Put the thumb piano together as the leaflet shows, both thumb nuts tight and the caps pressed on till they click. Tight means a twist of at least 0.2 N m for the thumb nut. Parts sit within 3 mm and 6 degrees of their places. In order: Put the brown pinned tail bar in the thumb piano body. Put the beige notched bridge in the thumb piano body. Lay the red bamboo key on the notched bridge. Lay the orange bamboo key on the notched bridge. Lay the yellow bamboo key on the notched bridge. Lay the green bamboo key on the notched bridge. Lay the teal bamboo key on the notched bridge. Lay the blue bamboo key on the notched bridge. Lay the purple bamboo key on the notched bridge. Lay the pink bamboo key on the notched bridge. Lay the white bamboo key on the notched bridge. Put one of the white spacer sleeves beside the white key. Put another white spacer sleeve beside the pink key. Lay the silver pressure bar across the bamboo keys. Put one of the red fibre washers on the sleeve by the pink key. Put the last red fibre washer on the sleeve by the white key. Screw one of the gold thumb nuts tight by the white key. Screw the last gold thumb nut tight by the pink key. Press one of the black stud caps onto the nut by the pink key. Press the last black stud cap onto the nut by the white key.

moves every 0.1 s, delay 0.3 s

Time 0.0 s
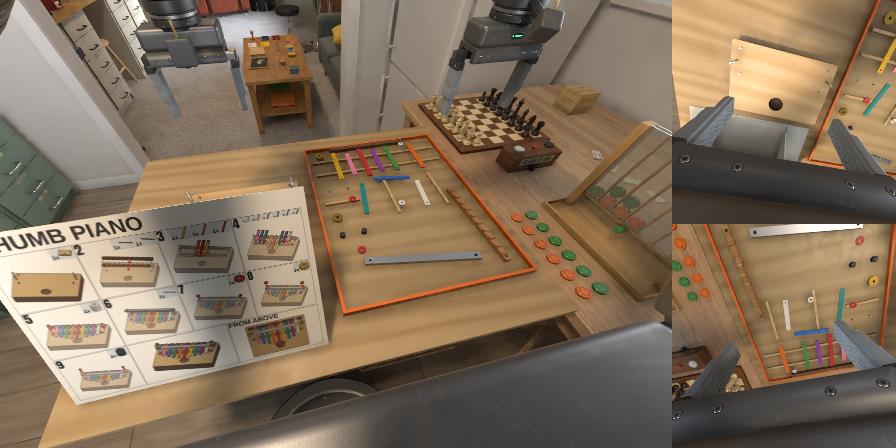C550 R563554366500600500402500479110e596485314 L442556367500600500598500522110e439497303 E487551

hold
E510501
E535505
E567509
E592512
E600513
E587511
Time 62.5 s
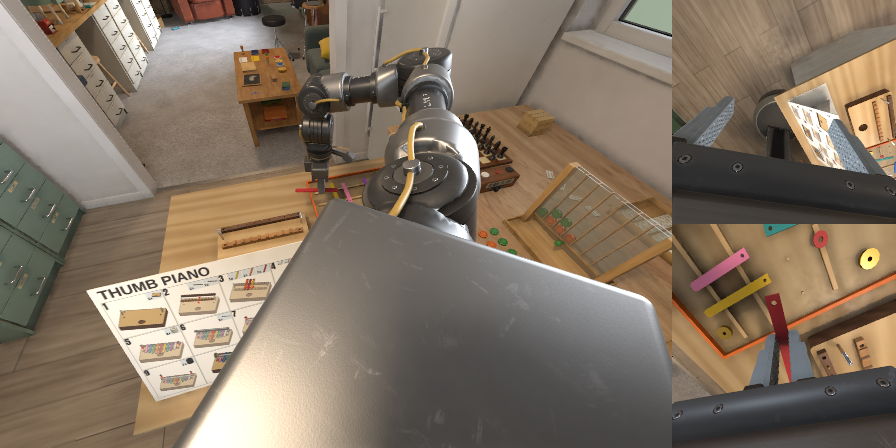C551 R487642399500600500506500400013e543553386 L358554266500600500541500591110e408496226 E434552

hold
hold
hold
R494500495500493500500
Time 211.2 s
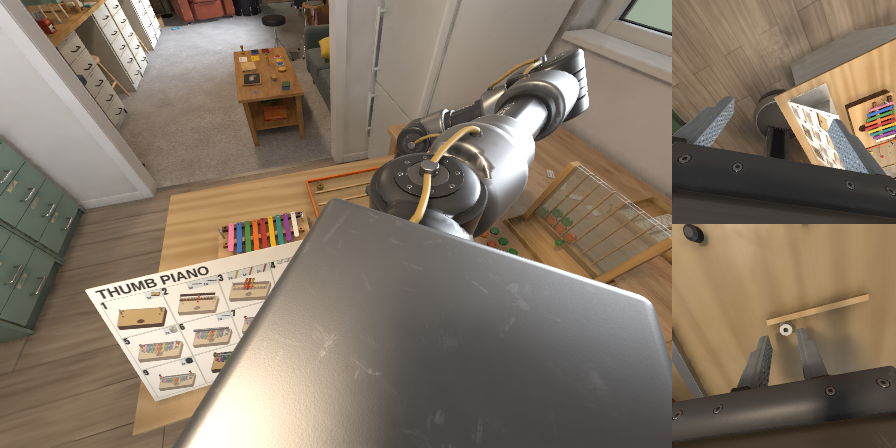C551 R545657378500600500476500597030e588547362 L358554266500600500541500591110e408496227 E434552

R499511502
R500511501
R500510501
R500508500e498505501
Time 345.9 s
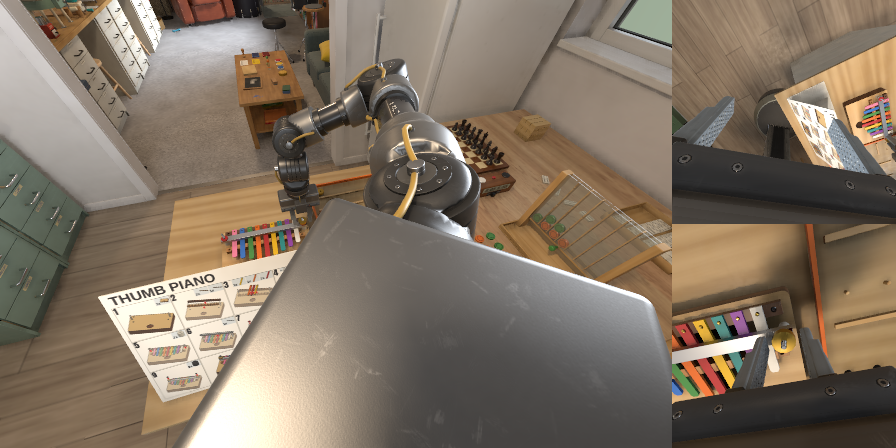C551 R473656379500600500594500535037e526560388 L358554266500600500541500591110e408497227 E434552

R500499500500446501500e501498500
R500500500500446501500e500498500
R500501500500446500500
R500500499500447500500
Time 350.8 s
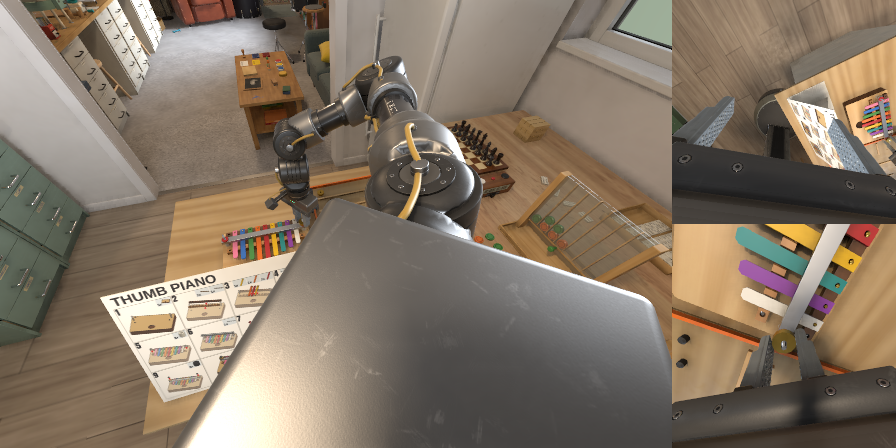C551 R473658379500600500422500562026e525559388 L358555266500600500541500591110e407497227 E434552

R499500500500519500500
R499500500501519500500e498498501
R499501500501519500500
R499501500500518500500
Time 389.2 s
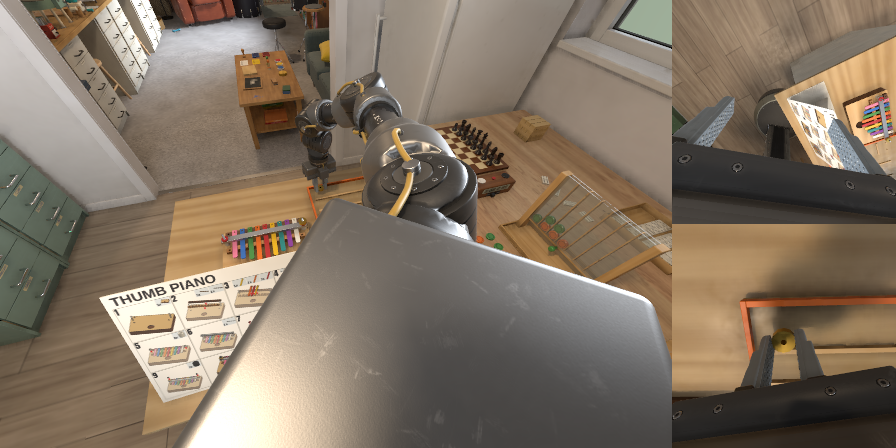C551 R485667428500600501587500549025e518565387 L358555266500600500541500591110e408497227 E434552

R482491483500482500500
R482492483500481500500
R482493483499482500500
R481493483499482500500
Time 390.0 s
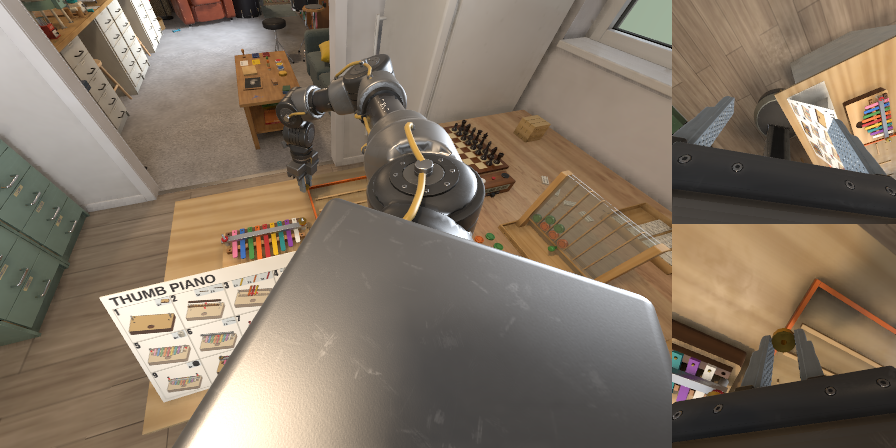C551 R472656416500600500550500586025e518558388 L358555266500600500541500591110e408497227 E434552

R481492483500482500500
R482493482500482500500
R482493482500482500500
R482493482500481500500
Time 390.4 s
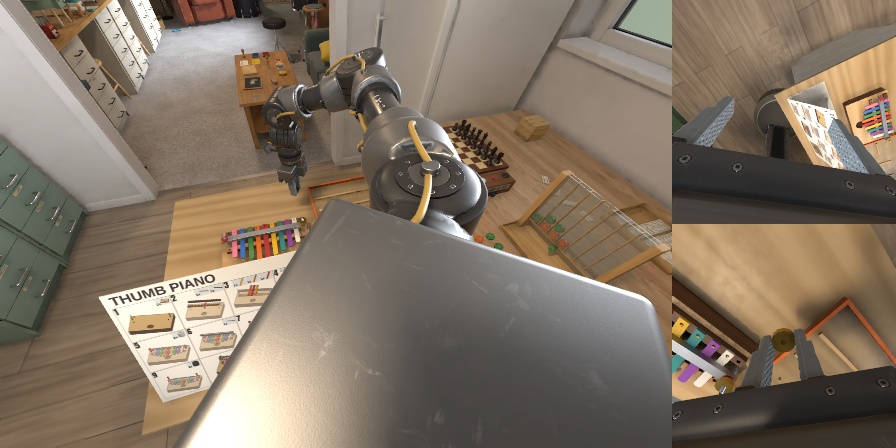C551 R465653410500600500528500596025e514555388 L358554266500600500541500591110e408497227 E434552

R482492483500482500500
R482492482500482500500
R482492482500482500500
R482493483500482500500
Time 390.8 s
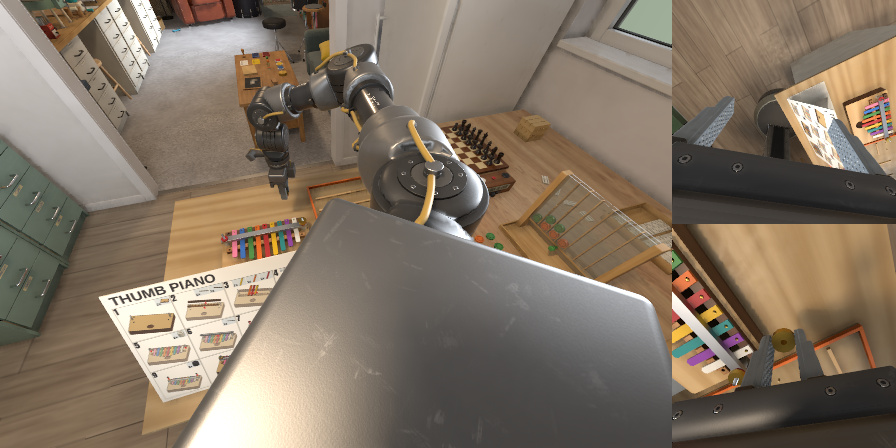C551 R456650402500600501498499600025e509553388 L358554266500600500541500591110e408496227 E434552

R482494484500482500500
R483496483499481500500
R484497483500481500500
R483498484500481500500
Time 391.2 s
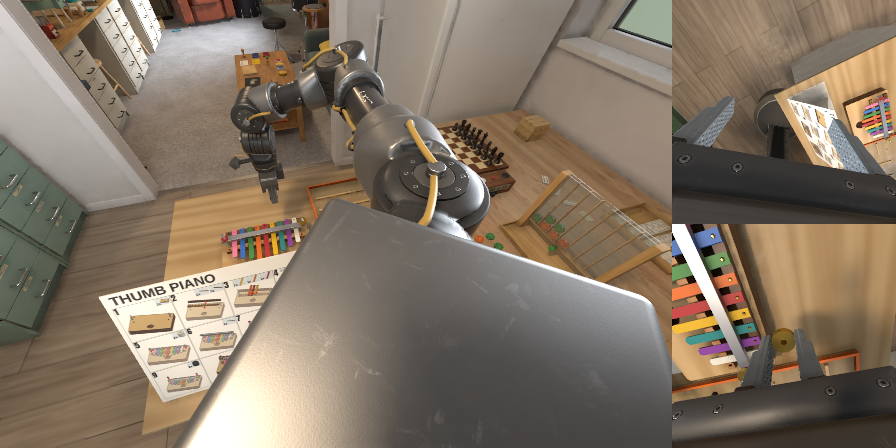C551 R450647395499600501475499597025e504552387 L358554266500600500541500591110e408496227 E434552

R483498484500482500500
R483499485500482500500
R483499485500482500500
R482500485500482500500
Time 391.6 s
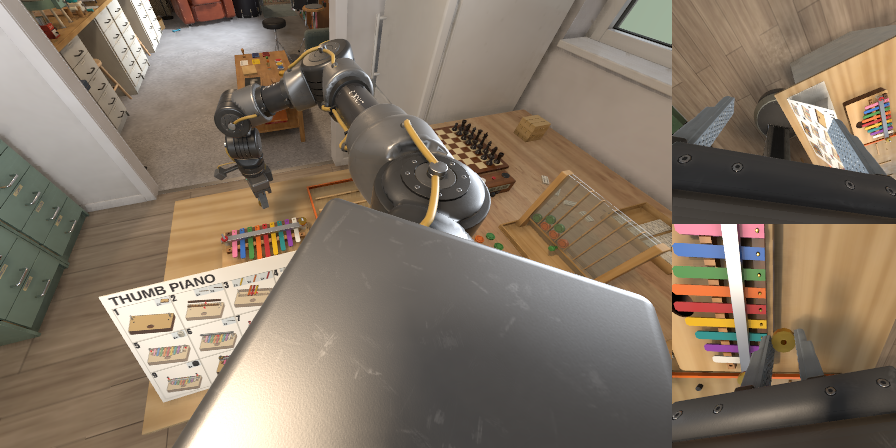C551 R442645388499600500447499585025e497551386 L358554266500600500541500591110e408496227 E434552

R482500485500482500500
R483500486500482500500e481495493
R483500486500482500500
R483500485500481500500
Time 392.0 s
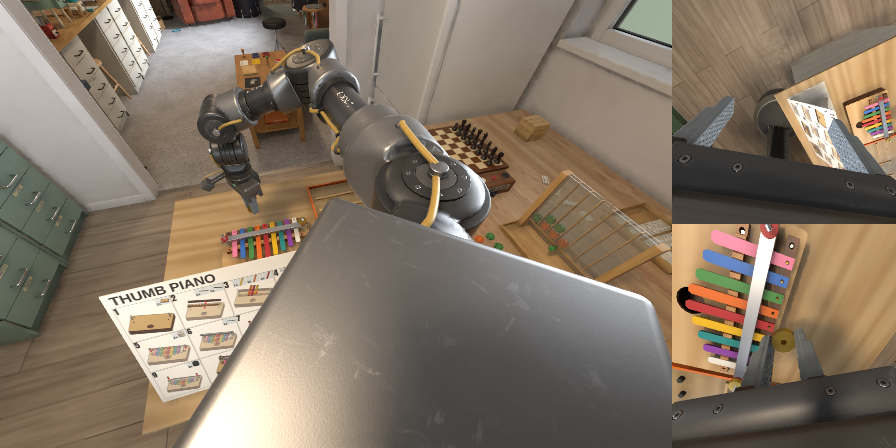C551 R434645381499600500427500568025e490550383 L358554266500600500541500591110e408496227 E434552

R483500485500482500500
R483501485500482500500
R482501485500482500500
R482501486500481500500
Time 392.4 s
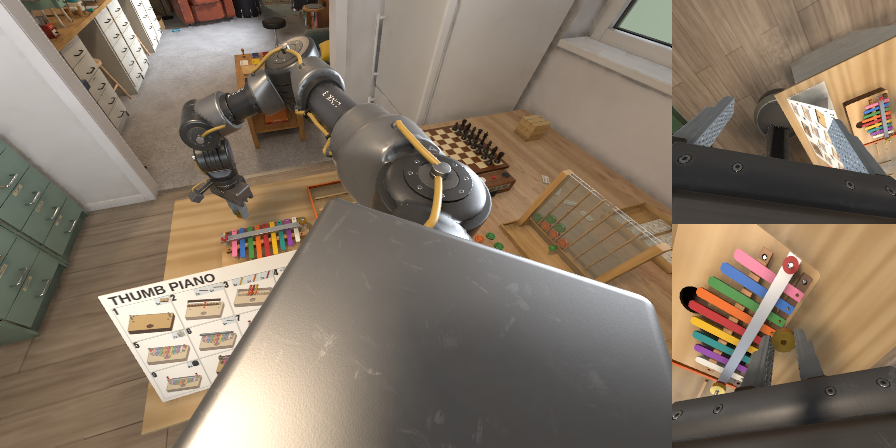C551 R427645375500600500411500546025e482549380 L358554266500600500541500591110e408496227 E434552

R483502486500482500500
R486504487500483500500
R489506489500485500500
R492507492500489501500
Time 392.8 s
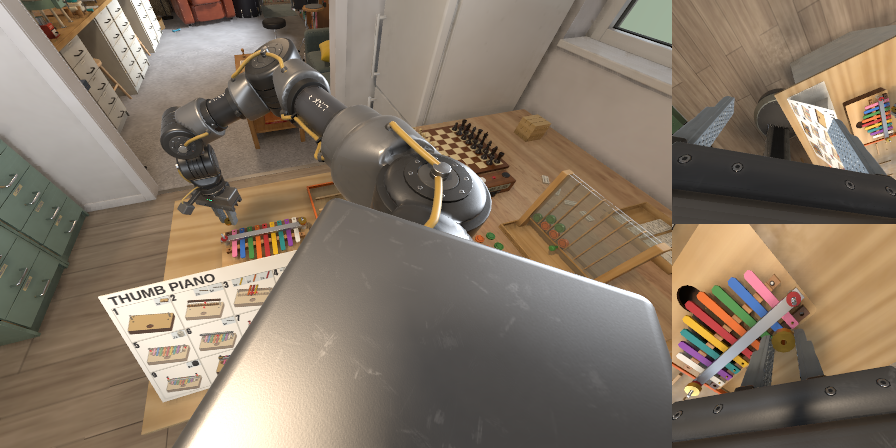C551 R420645369500600500402500520025e474548376 L358554266500600500541500591110e408496227 E434552

R494506495500493501500
R497503497500496500500
hold
hold
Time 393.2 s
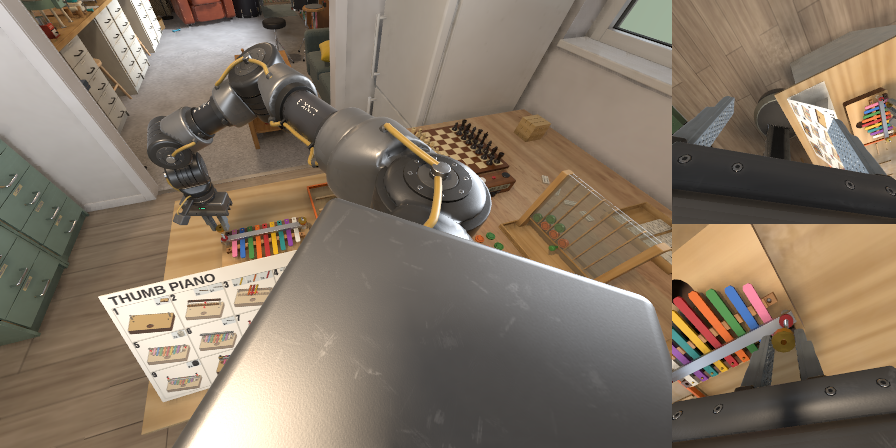C551 R415648365500600500400500499025e468549372 L358554266500600500541500591110e408496227 E434552

hold
R501502501
R500505501501500500500
R500506501
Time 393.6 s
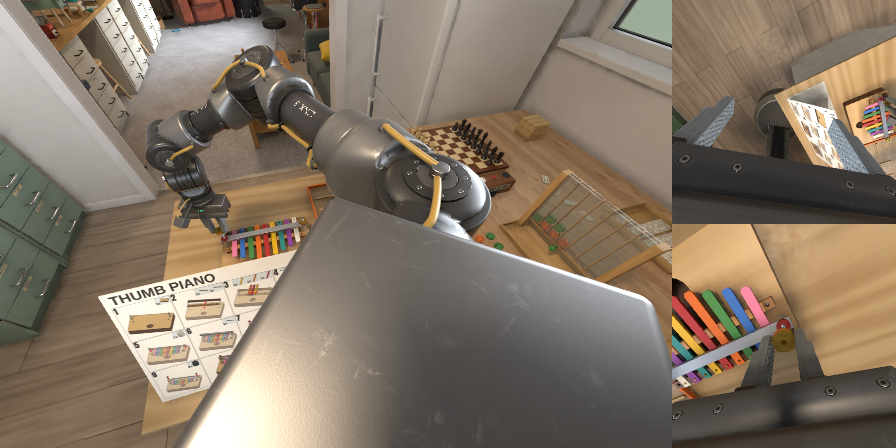C551 R414649364500600500400500495025e467550372 L358554266500600500541500591110e408496227 E434552

R500504500
hold
hold
R500500499
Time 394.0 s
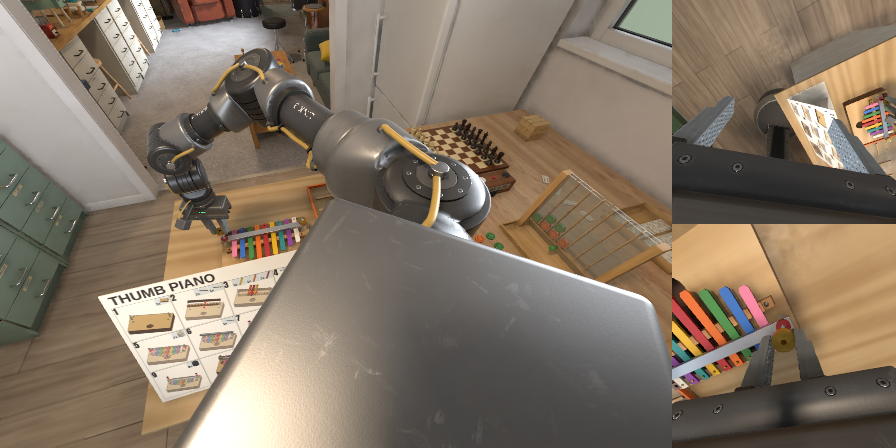C551 R414650364500600501400500496025e467551371 L358554266500600500541500591110e408496227 E434552

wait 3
R501500500
R501501500
R501502499
R500502499
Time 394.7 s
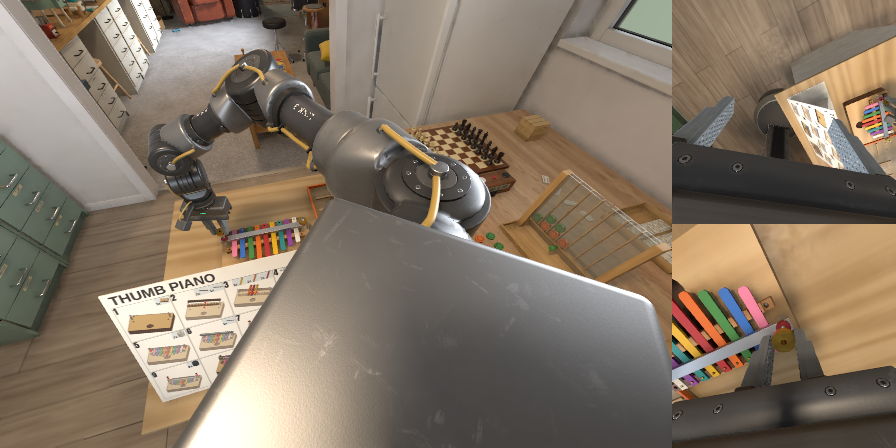C551 R414651364500600501400500496025e467551371 L358554266500600500541500591110e408496227 E434552

R500503500
R500503500
R500503500
R500502500
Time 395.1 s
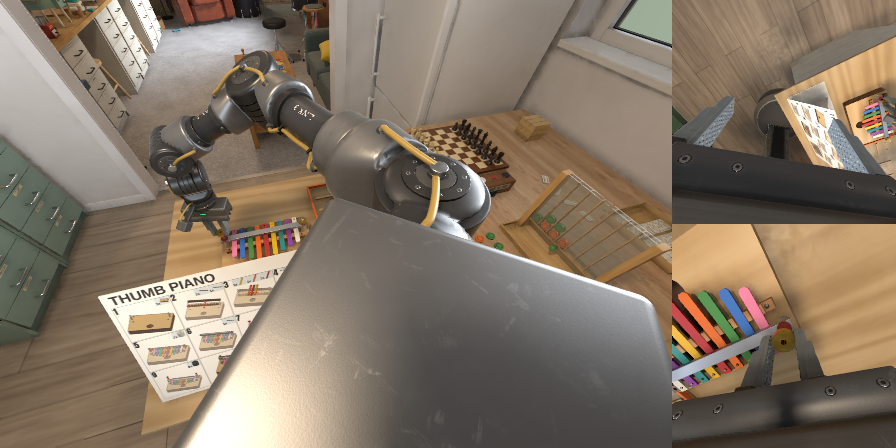C551 R414652364500600501400500496025e466552371 L358554266500600500541500591110e408496227 E434552

R501502500
R501502500
R501502501
hold
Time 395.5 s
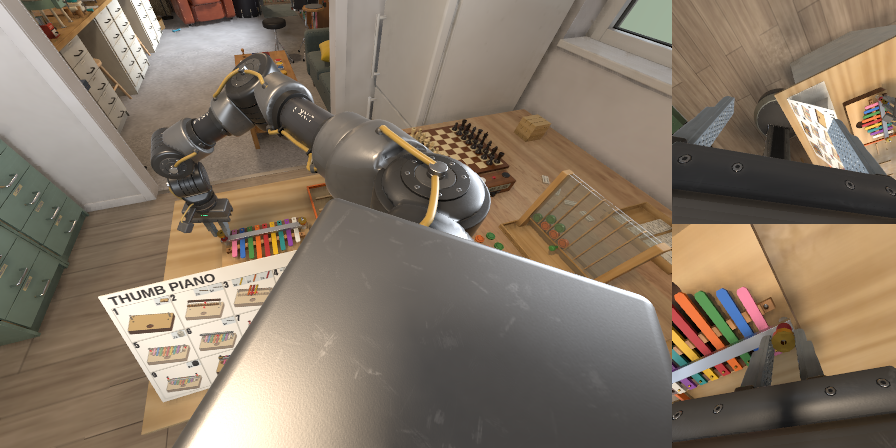C551 R414653364500600501400500496025e466552371 L358554266500600500541500591110e408496227 E434552

hold
hold
hold
R500501500
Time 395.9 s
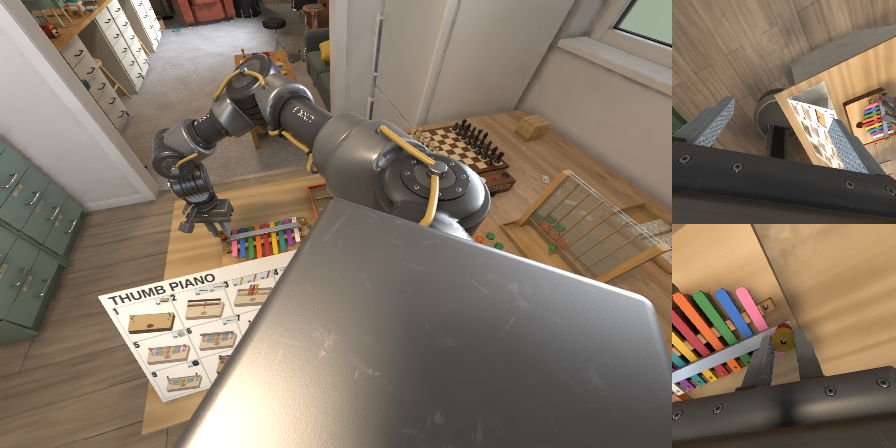C551 R414654364500600500400500495024e466553371 L358554266500600500541500591110e408496227 E434552

R500503500
R500504500
R500503500
R500503500
R500503499
R500503499
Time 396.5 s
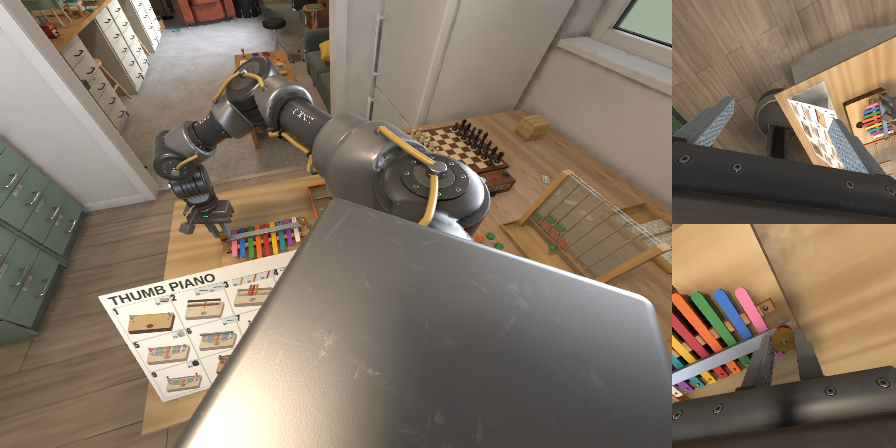C551 R414655364500600500400500495024e466554371 L358554266500600500541500591110e408496227 E434552

R500503500
hold
hold
R501503500
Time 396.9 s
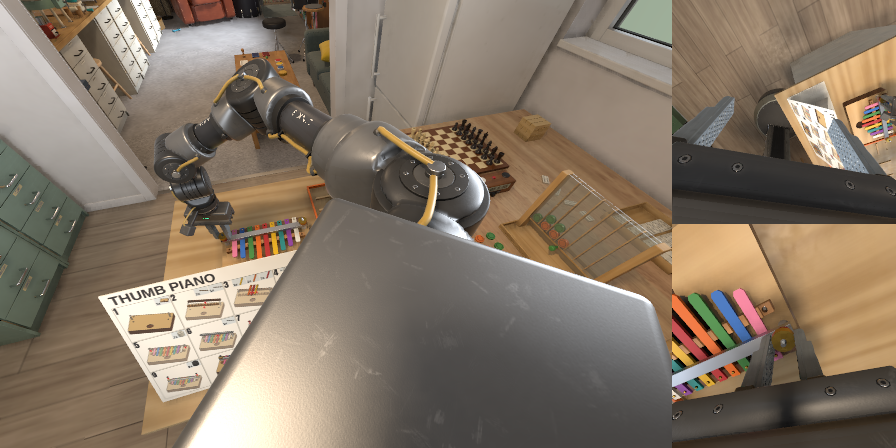C551 R414656364500600501400500496024e466554370 L358554266500600500541500591110e408496227 E434552

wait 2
R501503500500508500500
R501503500500515500500
R501502500500519500500
R501502500500519500500
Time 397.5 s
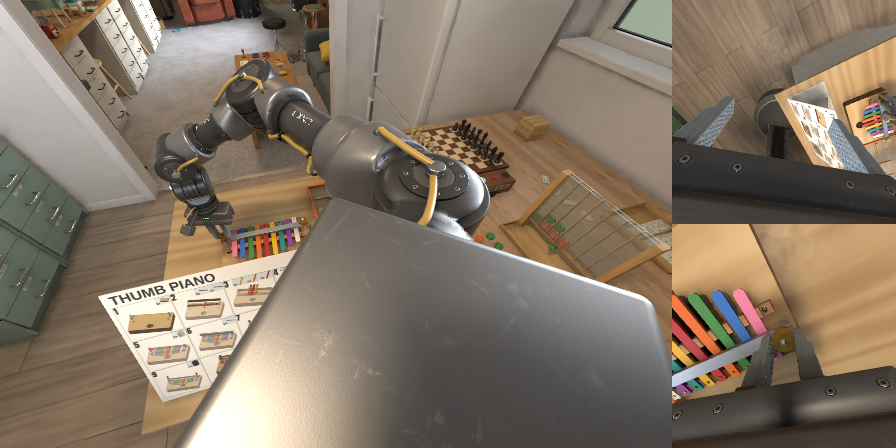C551 R414656364500600501400500497024e466555371 L358554266500600500541500591110e408496227 E434552

R500502500500519500500
R500502500500519500500
R500502500500520500500
R501502500500520500500
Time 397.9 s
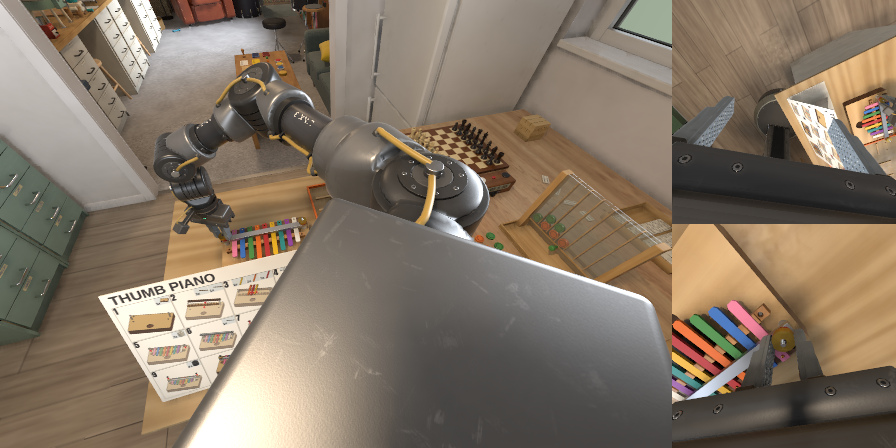C551 R414656364500600501403500523024e466556371 L358554266500600500541500591110e408496227 E434552

R501502500500520500500
R501502500500519500500
R500502500500519501500
R500502500500520501500
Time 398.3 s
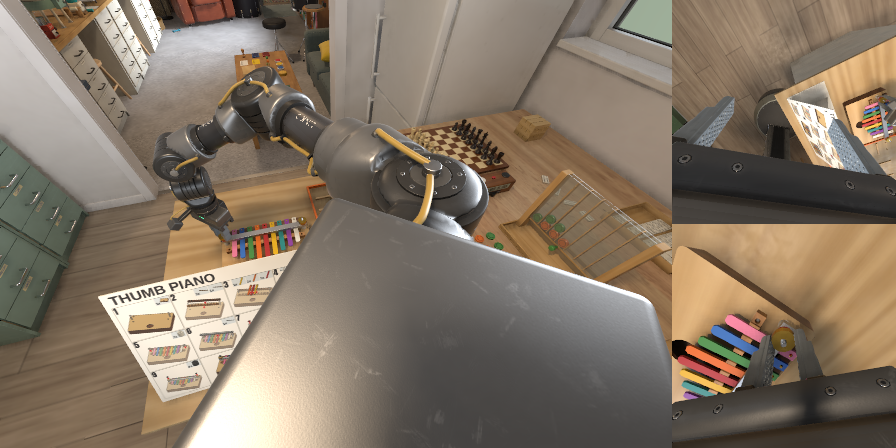C551 R414656364500600501411500546024e467558371 L358554266500600500541500591110e408496227 E434552

R500502500500520500500
R500502500500520500500
R500502500500520500500
R500502500500519500500
